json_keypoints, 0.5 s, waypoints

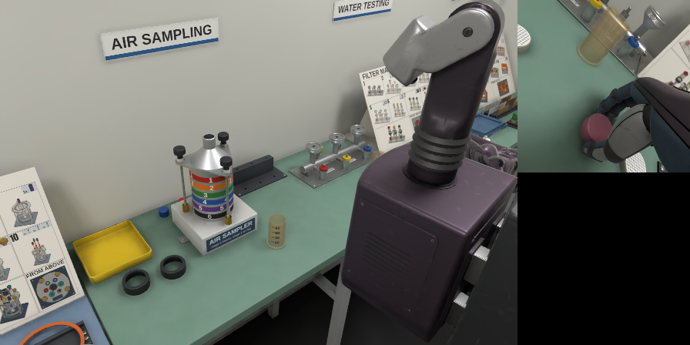R 287 -631 793, 0 0 -100, 99 -12 0, 31, tips 13 16 105, 20 60 106, 5 59 106, -8 34 55, -18 33 50. Base. Camera -105 468 1487, 60 -59 -54, -69 -72 1
{"arm": {"points": [287.2, -631.1, 912.6, 261.6, -627.8, 792.7, 312.4, -634.0, 792.6], "thumb": [12.5, 15.7, 105.0], "index": [20.0, 59.9, 105.6], "middle": [5.1, 59.2, 105.6], "ring": [-8.4, 34.2, 55.0], "little": [-17.9, 32.5, 49.8]}, "base": [0.0, 0.0, 0.000]}

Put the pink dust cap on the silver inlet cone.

{"arm": {"points": [287.0, -631.2, 912.1, 270.4, -628.9, 792.1, 303.5, -632.9, 792.1], "thumb": [14.6, 38.9, 98.2], "index": [18.4, 47.6, 102.4], "middle": [5.1, 49.5, 101.2], "ring": [-8.4, 34.3, 51.6], "little": [-16.9, 33.1, 46.8]}}
